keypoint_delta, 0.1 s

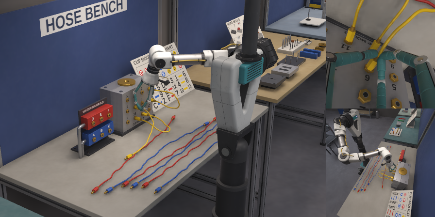R -103 1038 2359, -28 96 5, -56 -12 -82, 0, tips 0 -12 198, 2 2 199, -3 3 195. Base. Camera 1159, 0 40 92, 100 0 0

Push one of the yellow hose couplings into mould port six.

R497498501536507566452488441t500543477i448470460m543474469 B500500500
